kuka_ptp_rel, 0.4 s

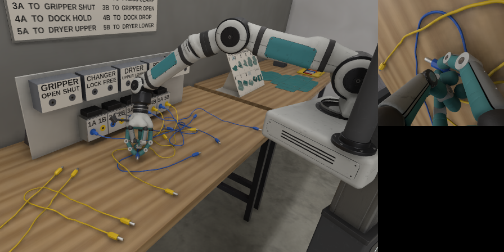R joints -31 74 57 30 66 83, 538 425 35, -42 27 -86, 27 -87 -41, 29, tips 0 28 99, 8 -6 144, 16 22 108, -9 7 145, 14 5 118. Torso joints 784. Base. Camera -252 791 593, 71 -54 -45, -57 -82 9

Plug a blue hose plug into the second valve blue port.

PTP_REL {A1 2.97, A2 -12.10, A3 19.39, A4 15.76, A5 -14.72, A6 2.53}
GRIP(25.3)
